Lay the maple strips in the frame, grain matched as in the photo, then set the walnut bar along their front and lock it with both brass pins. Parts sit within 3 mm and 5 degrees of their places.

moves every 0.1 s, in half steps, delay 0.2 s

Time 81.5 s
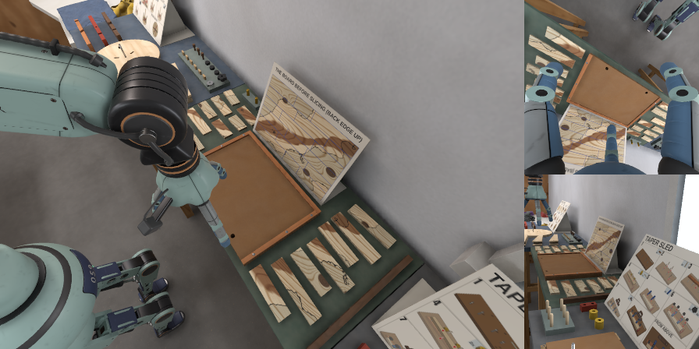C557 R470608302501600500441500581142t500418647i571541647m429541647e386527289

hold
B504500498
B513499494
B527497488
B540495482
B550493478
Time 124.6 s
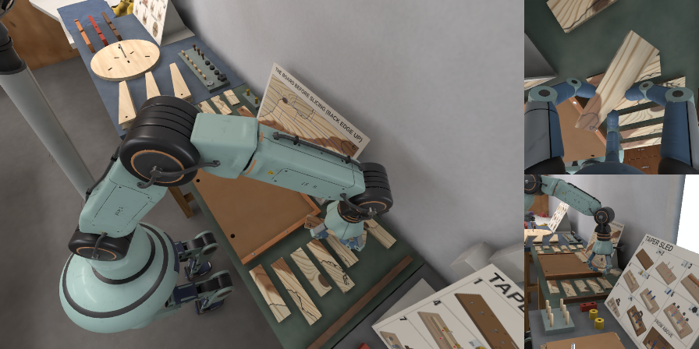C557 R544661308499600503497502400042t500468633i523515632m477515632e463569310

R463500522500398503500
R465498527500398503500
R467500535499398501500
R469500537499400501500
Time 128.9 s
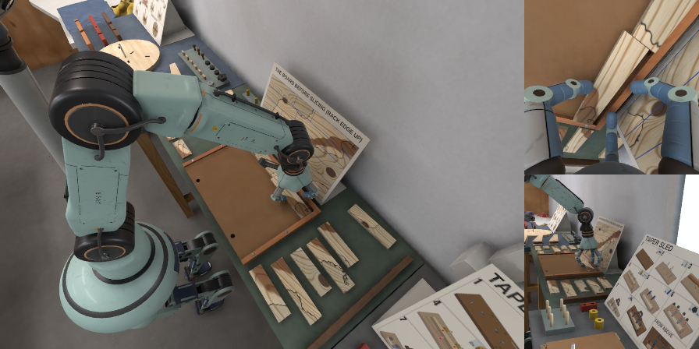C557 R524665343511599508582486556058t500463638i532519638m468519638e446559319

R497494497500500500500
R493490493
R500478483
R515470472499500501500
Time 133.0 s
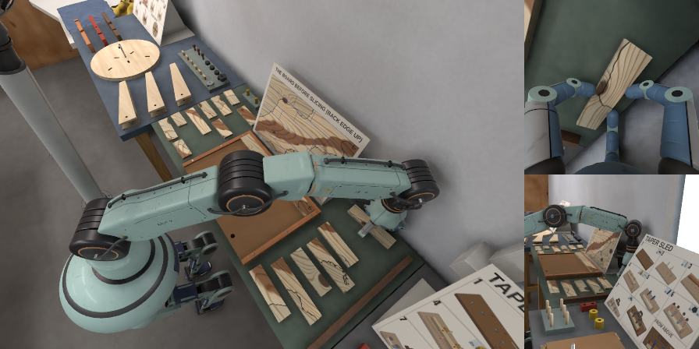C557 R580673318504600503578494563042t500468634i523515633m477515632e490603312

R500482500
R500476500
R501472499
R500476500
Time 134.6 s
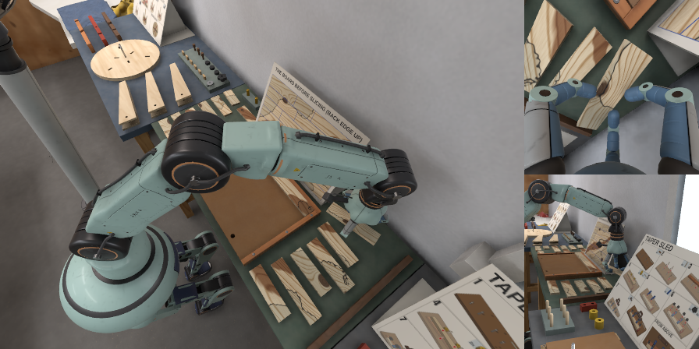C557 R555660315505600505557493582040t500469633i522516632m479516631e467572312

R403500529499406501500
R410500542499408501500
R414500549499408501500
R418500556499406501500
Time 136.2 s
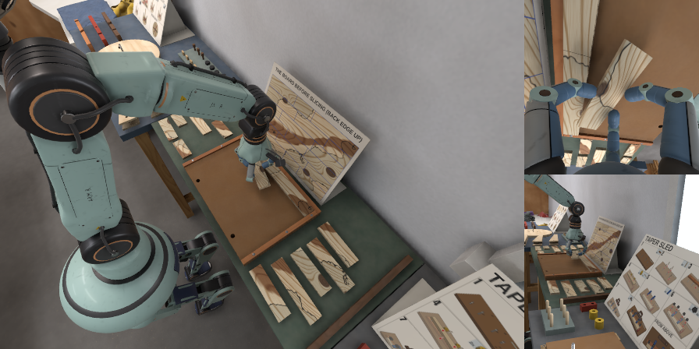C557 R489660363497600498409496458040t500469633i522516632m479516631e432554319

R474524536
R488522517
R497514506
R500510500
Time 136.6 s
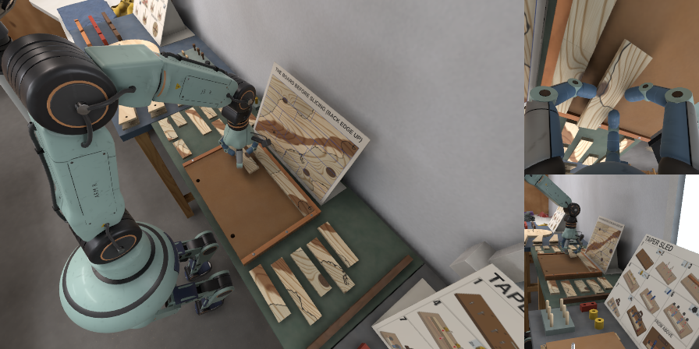C557 R480665375497600498416496445040t500469633i522516632m479516631e433555323

R500510500
R499510501
R497510503
R497506506
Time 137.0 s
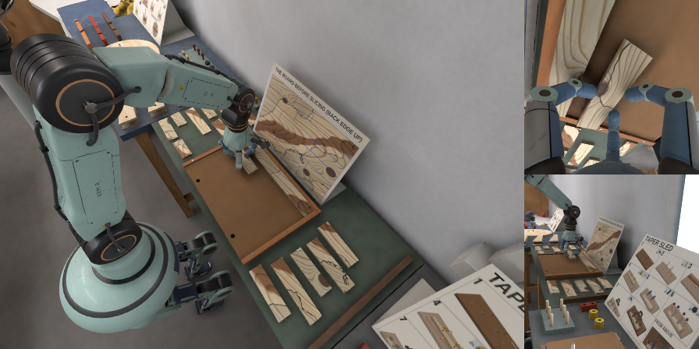C557 R480667375496600498416496446040t500469633i522516632m479516631e434555323

R496502507
R497502506
R497504503
hold
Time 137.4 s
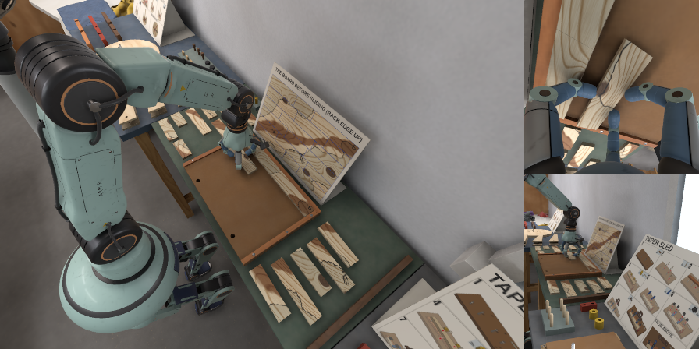C557 R480668376496600498416496446040t500469633i522516631m480516631e434555324

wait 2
R499502501t500503499i499498499m500497500
R499500501501498499500t500499500i499500500m500500501
R497496503503498494500t500498503i502501500m498501500
R496494501506500489500t500496505i504502501m496502500
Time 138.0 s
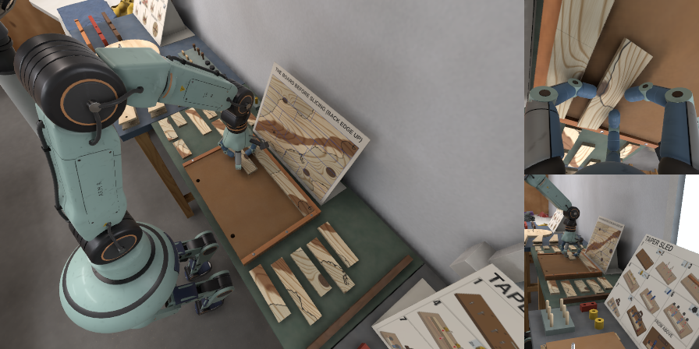C557 R480668376497600499416497446040t500469633i522516631m480516631e434555324

R499492499510500485500t500494507i509504506m491504506
R499492499510498485500i508503507m491503507
R501494501507498487500t500499501i506501505m492501506
R504498504504498490500t500499500
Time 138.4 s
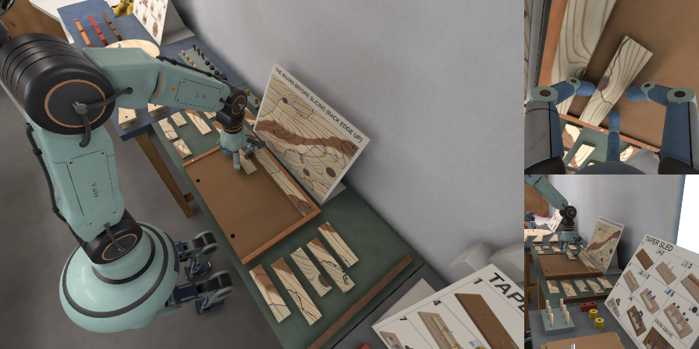C557 R480666376507600505417509445055t500463639i529519636m473520636e429553319

R513498507i501499501
R518500510t500500499
R524500516t500501499
R525500518
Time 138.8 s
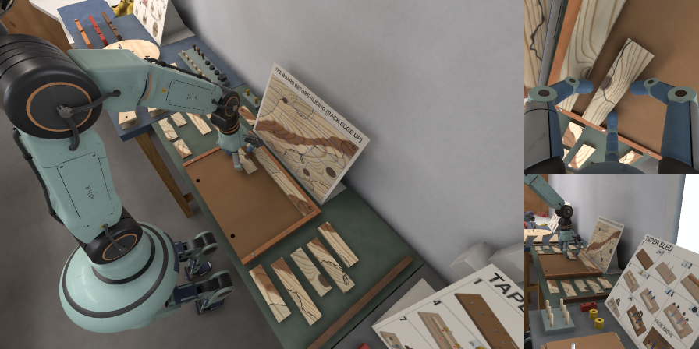C557 R481666377511599507418513445058t500462639i531519638m469519638e429553319

R515502510
R506500503
R497494497i501498500m499499501
R494488494500500500500
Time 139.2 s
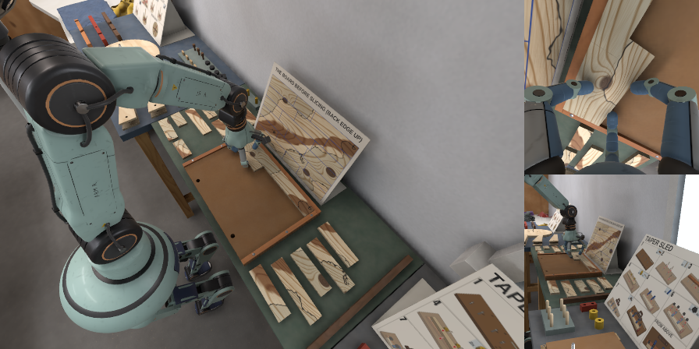C557 R485666380511599507418513445058t500463638i531520639m469520638e431554322

R502478484
R516470474499504501500
R535474453499524501500
R548484440500548500500
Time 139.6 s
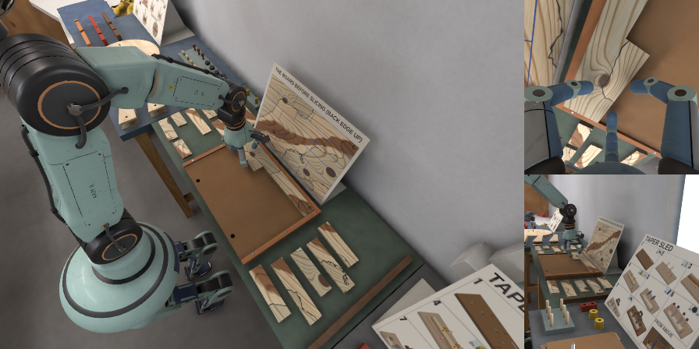C557 R485663377511599507418513445058t500463638i532518639m468519639e429553319

R547494445500574500500
R538498456499594501500
R533500465499602501500
R532500472497604500500
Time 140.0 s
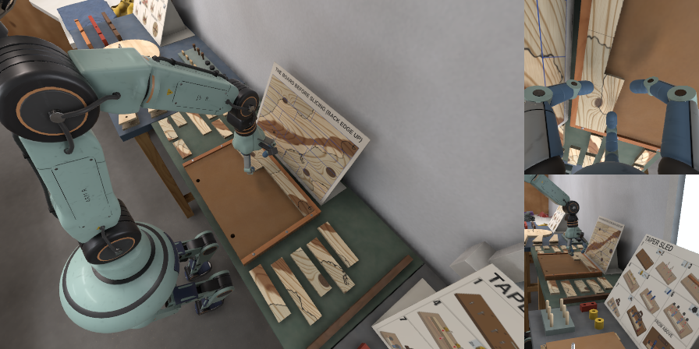C557 R496659365512599501401512494058t500463638i532518639m468519639e430553318

R529500475500604500500
R529500475500604500500
R533498474500604500500
R535500473500604500500
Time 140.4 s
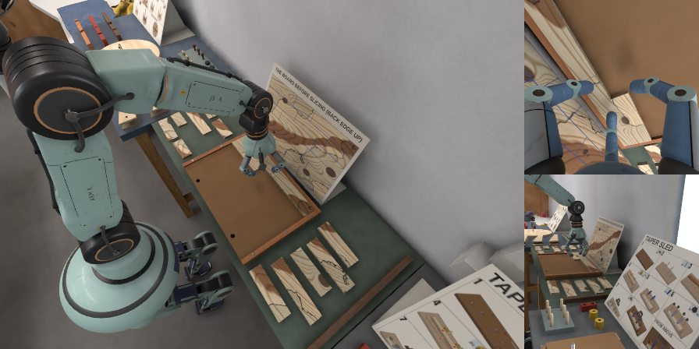C557 R501659359509599494419511557058t500463638i532518639m468519639e434554320

R533500471501602499500
R533500468501604499500
R533500468503604500500
R535500467503604500500
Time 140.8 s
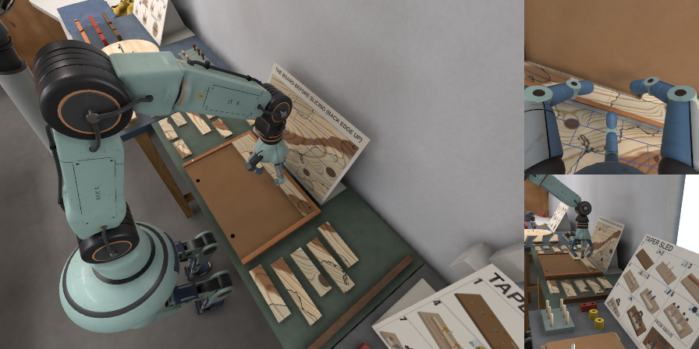C557 R509659352502600491492509599058t500463638i532518639m468519639e440557321

R535500464500602500500
R533500463500602500500
R532500461500604500500
R529500461501602499500
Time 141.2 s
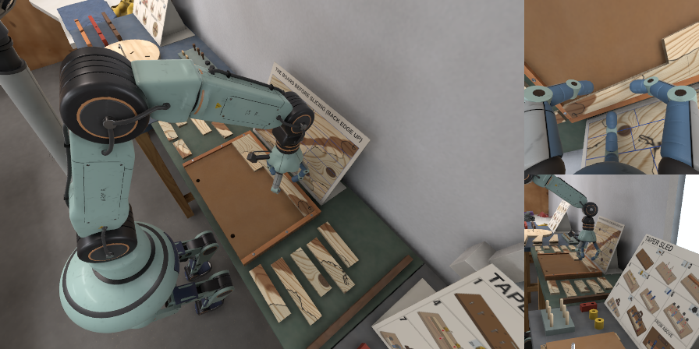C557 R516659346495600493556508582058t500463638i533518639m468519639e446560321

R528500460501602499500
R527502458500602500500
R525502460499602499500
R524500461499602499500
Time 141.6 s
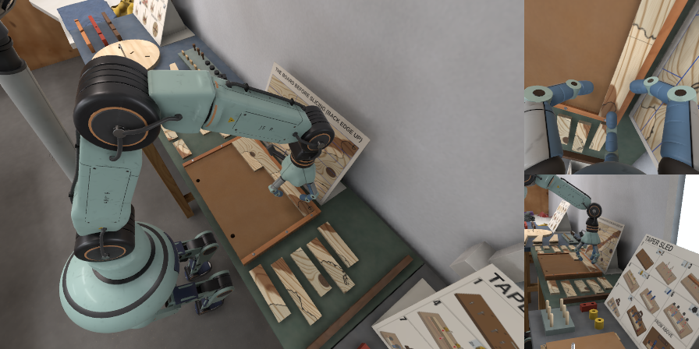C557 R522659337492600500598508519058t500463638i533518639m468519639e450561318

R522500460499602499500
R522500460499604499500
R519502462499602499500
R518500464499604499500
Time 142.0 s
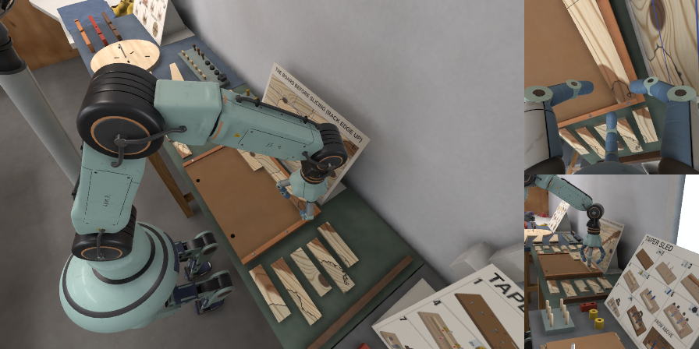C557 R528659327495600505578507438058t500463638i533518639m468519639e452562316

R518500464499604499500
R518500466499604499500
R519500468497602500500
R521500469497604500500
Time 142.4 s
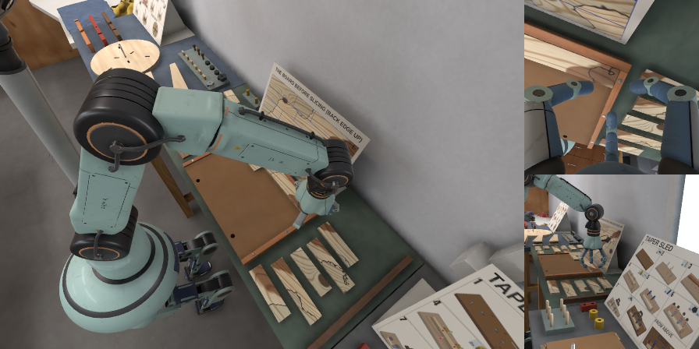C557 R531659321500600507522507403058t500463638i533518639m468519639e452562313

R523500469499602499500
R528498465499602499500
R542498457500592500500
R556504452500578500500
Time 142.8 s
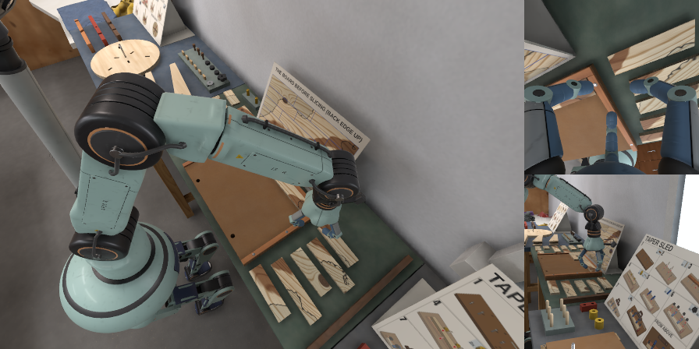C557 R537659313505600505440506421058t500463638i533518639m468519639e454563312

R556522458499546501500
R546540467497518500500
R524542482
R509534495
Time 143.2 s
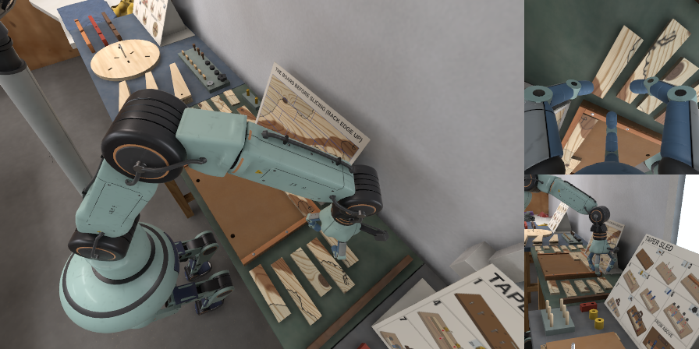C557 R547662304505600503415506448058t500463638i533518639m468519639e464569309

R500520500
R499508501
hold
hold
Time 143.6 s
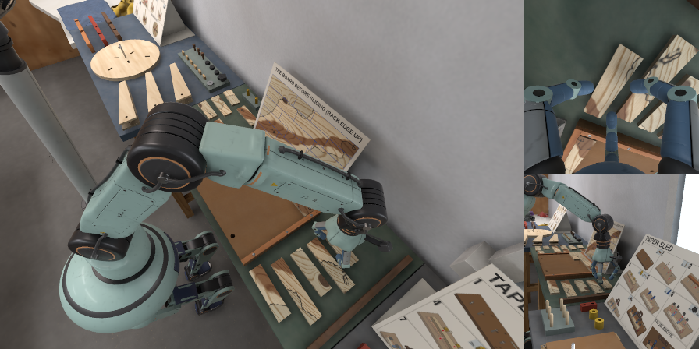C557 R549668303505600502414506449058t500463638i533518639m468519639e466571308

hold
R500504500501498499500
R500510500
R499514499
R500516500
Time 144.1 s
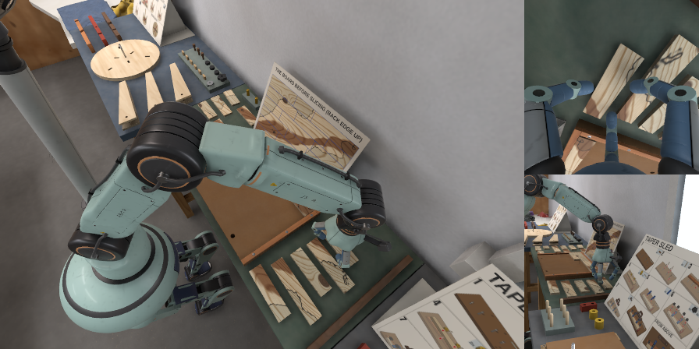C557 R549669303506600503415507448058t500463638i533518639m468519639e466571308

R500514500
R500508500
R500504500
hold
